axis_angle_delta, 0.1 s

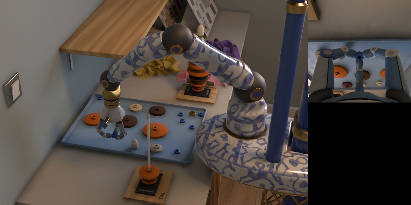R 533 110 72, 0 0 -100, 89 -46 0, 16, tips 0 -17 132, 14 8 131, -14 7 132. Base. Camera -99 1492 1184, 27 -80 -54, -95 -32 -1

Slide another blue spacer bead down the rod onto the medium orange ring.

position: -1.2 2.3 4.1; rotation: -0.02 0.01 -1.00 0.5; gripper: 0.2; thumb: 0.0 0.7 -0.4; index: -0.8 -0.5 -0.5; middle: 0.8 -0.6 -0.6
base: 0.0 0.0 0.0
